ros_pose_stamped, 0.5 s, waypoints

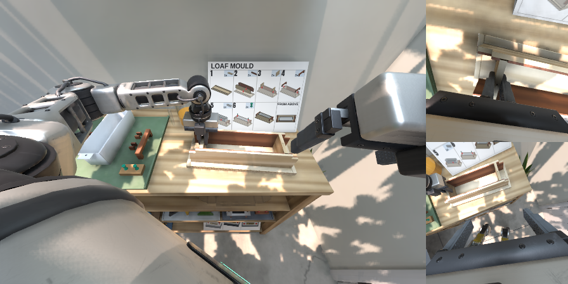R 313 -58 318, 38 14 -91, 34 -94 0, 110. L 405 255 79, 1 -1 -100, 43 -90 1, 12. Base. Head 30 48. Camera 108 40 480, 58 34 -74, 50 -87 0
right_pose: {position: {x: 0.3133, y: -0.0576, z: 0.3183}, orientation: {x: -0.963, y: -0.171, z: -0.204, w: 0.035}}
right_gripper: {position: 0.1100}
left_pose: {position: {x: 0.4054, y: 0.2548, z: 0.0785}, orientation: {x: 0.976, y: 0.218, z: 0.002, w: 0.004}}
left_gripper: {position: 0.0116}
base: {forward: 0.0000, left: 0.0000, turn_left: 0.000}
head: {pan: 0.525, tilt: 0.838}

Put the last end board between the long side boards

right_pose: {position: {x: 0.3132, y: -0.0576, z: 0.3182}, orientation: {x: -0.963, y: -0.172, z: -0.204, w: 0.035}}
left_pose: {position: {x: 0.4048, y: 0.2543, z: 0.0774}, orientation: {x: 0.976, y: 0.218, z: -0.003, w: 0.005}}
left_gripper: {position: 0.0266}
